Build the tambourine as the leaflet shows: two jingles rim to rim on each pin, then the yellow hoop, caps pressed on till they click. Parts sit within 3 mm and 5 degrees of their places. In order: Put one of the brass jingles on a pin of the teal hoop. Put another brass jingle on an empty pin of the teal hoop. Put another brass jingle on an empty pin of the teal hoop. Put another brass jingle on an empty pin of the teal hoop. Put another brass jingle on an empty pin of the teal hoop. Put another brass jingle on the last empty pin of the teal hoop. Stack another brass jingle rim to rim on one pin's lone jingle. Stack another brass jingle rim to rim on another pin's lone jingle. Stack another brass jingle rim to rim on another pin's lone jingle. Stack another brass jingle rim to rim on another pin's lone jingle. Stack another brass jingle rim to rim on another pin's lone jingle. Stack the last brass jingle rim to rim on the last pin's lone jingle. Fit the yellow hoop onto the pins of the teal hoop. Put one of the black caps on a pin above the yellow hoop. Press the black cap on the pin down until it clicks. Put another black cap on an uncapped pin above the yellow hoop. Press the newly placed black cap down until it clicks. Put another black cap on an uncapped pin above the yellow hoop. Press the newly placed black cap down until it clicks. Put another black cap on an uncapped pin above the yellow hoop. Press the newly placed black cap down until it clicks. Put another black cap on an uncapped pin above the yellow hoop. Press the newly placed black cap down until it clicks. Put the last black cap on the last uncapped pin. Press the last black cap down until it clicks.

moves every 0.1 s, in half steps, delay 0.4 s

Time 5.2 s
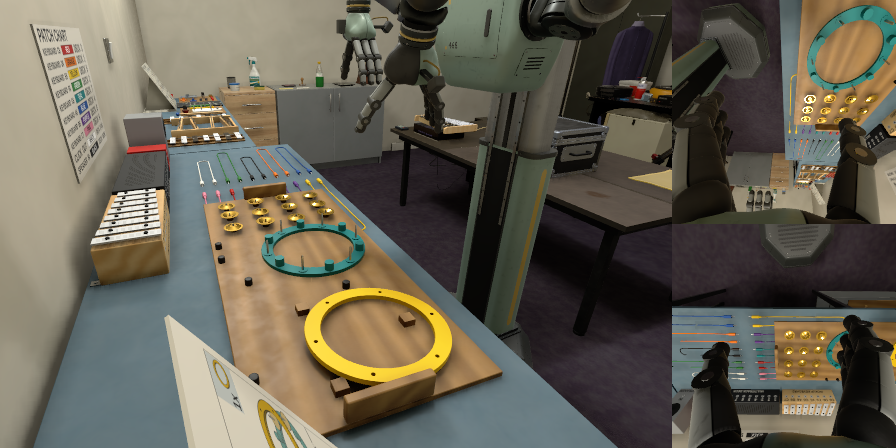C526 R516523521500600500544500410126t500425645i523574647m500574647r477574647e499445592 L532536434493594533404502473126t500576645i523426647m500426647r477426647e610464394

L503480473482490495500e485460524
L503480476483492496500e489464521
L504482479486492496500e490470520
L506484480488494497500e491474518
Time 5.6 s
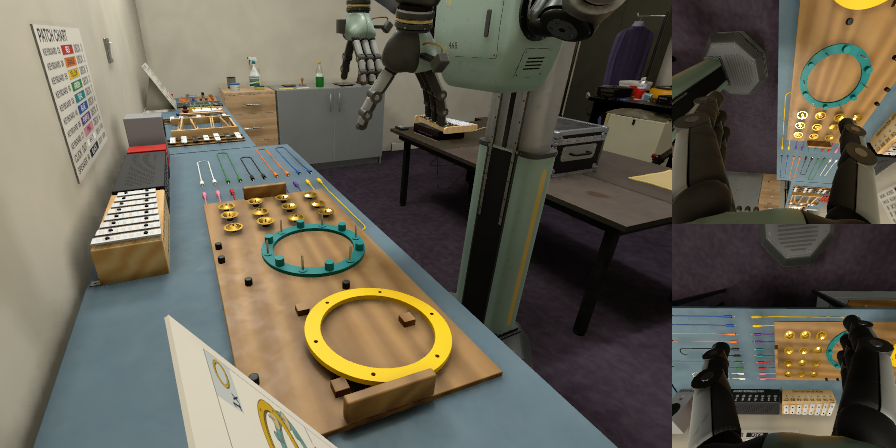C526 R516523521500600500544500410126t500425645i523574647m500574647r477574647e499445592 L532533427497598518406503466126t500576645i523426647m500426647r477426647e606453398

L505486482489494498500e493478515
L503486488491496499500e494482513
L503490492494496498500e494488510
L503494495496498500500e494492506
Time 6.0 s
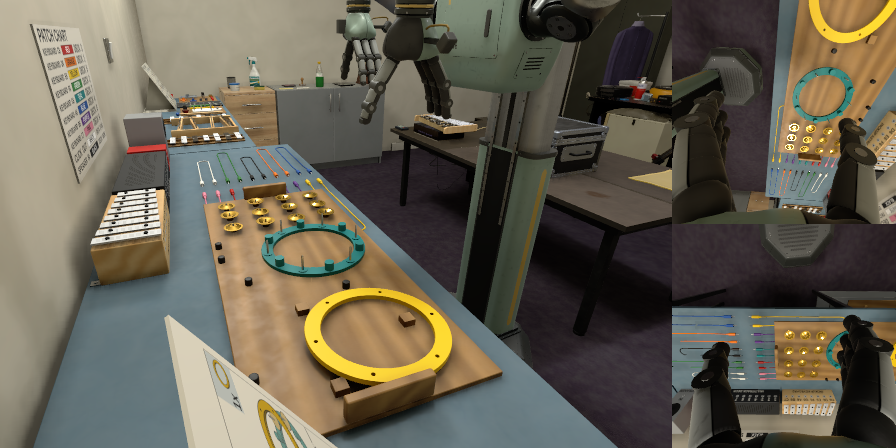C526 R516523521500600500544500410126t500425645i523574647m500574647r477574647e499445592 L532529421499600506409502459126t500576645i523426647m500426647r477426647e605445403

hold
hold
L503498502
hold
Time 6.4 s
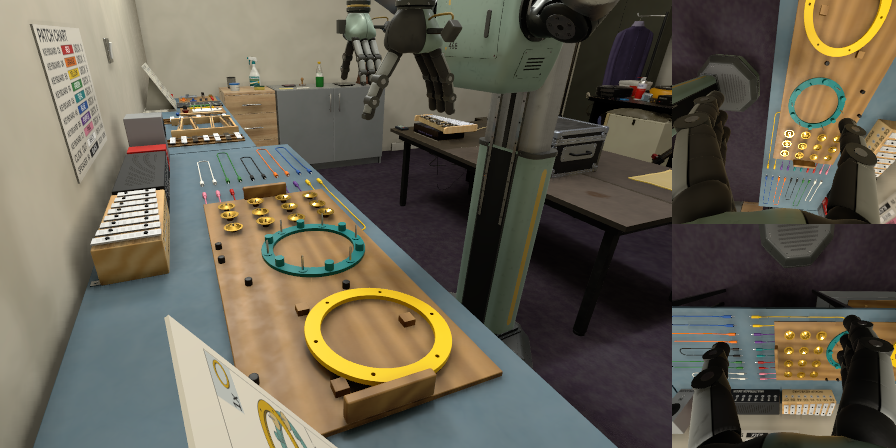C526 R516523521500600500544500410126t500425645i523574647m500574647r477574647e499445592 L532527419500600501410501457126t500576645i523426647m500426647r477426647e605441405

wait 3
L502496504
hold
L502498504
hold
hold
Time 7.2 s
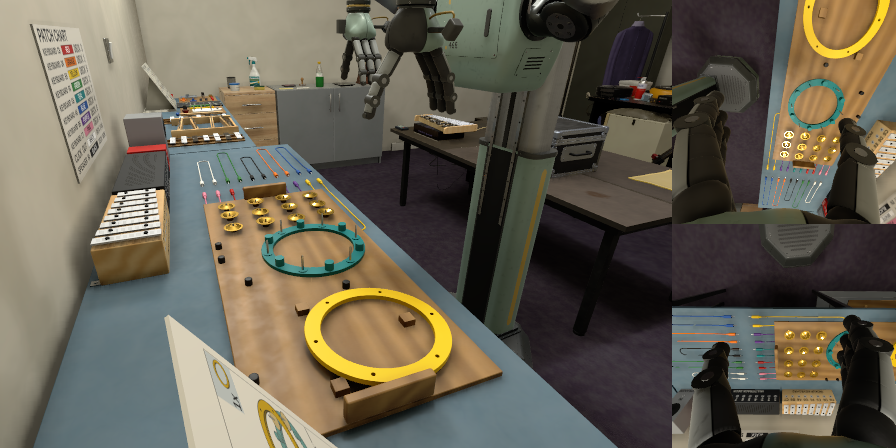C526 R516523521500600500544500410126t500425645i523574647m500574647r477574647e499445592 L533527418500600500410500457126t500576645i523426647m500426647r477426647e605440405

B501501500
B506506500
B514515500
B524525500
B532534500
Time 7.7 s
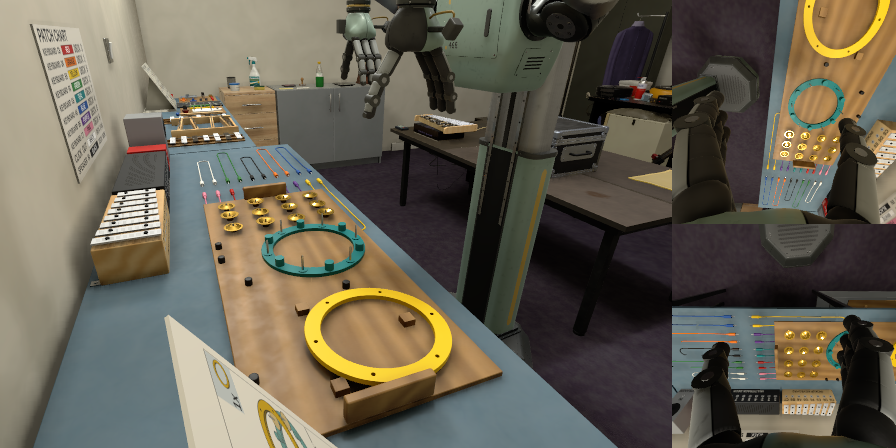C526 R516523521500600500544500410126t500425645i523574647m500574647r477574647e499445592 L533526418500600500410500457126t500576645i523426647m500426647r477426647e605440405

B538540500
B541543500
B542544500
B540542500
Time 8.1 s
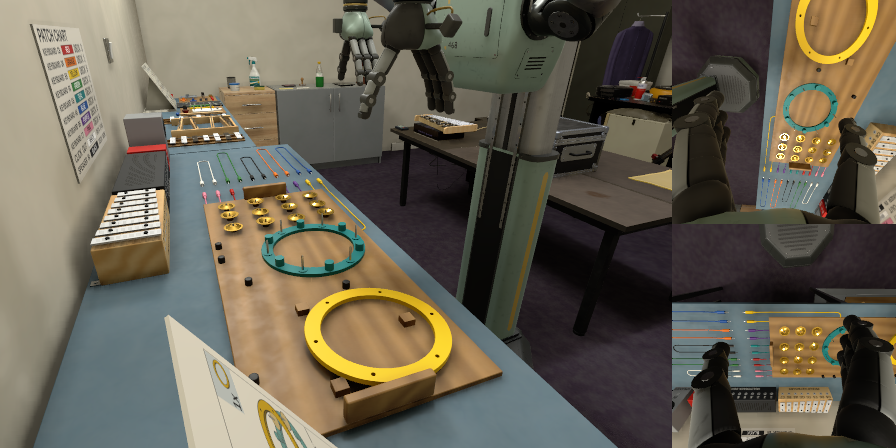C526 R513523512500600499544499410126t500425645i523574647m500574647r477574647e497445584 L530526410500600499410500457126t500576645i523426647m500426647r477426647e602440398

B536538500
B531533500
L503496507 B523525500
B514515501
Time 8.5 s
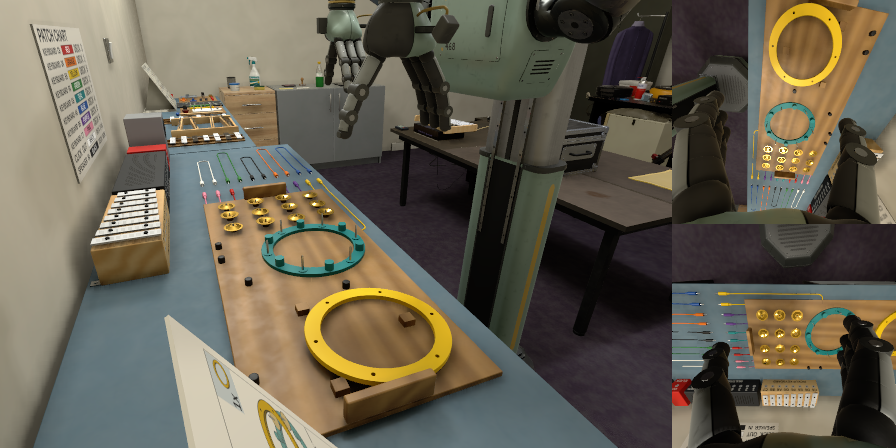C526 R504523485500600500544500410126t500425645i523574647m500574647r477574647e489445560 L521527383500600500410500457126t500576645i523426647m500426647r477426647e594440373

hold
hold
hold
hold
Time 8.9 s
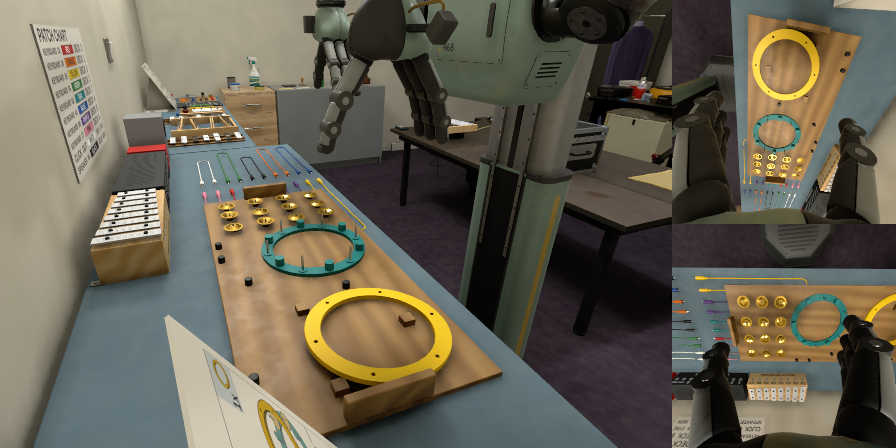C526 R499523468500600501544500410126t500425645i523574647m500574647r477574647e483445541 L516527366500600501410500457126t500576645i523426647m500426647r477426647e589440354

hold
hold
hold
hold
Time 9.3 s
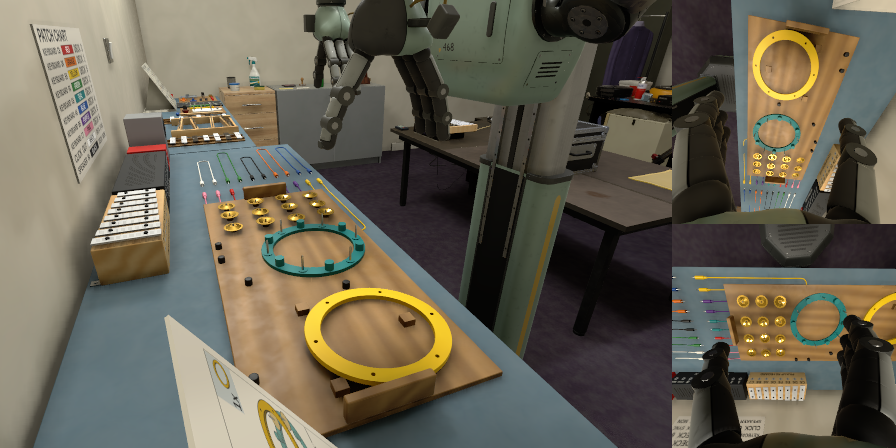C526 R499523470500600500544500410126t500425645i523574647m500574647r477574647e483445540 L517526367500600500410500457126t500576645i523426647m500426647r477426647e589440353

hold
hold
R501500503 L501500503
R500510500e499512497 L500510500e494510501
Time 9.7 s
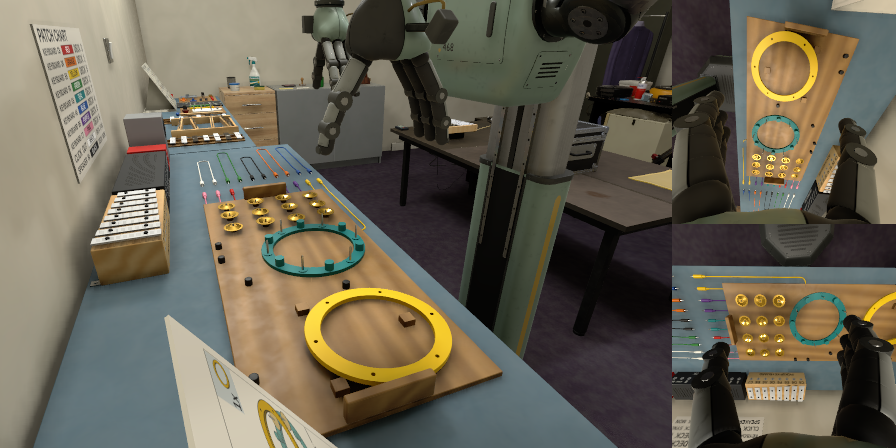C526 R499523468500600500544500410126t500425645i523574647m500574647r477574647e482445539 L516527365500600500410500456126t500576645i523426647m500426647r477426647e588440353

R502524501e499526497 L502524501e494526501
R502536501e499538497 L502536501e496538500
R502546501e497546498 L502546501e494544498
R503550502e495548497 L503548502e494546498
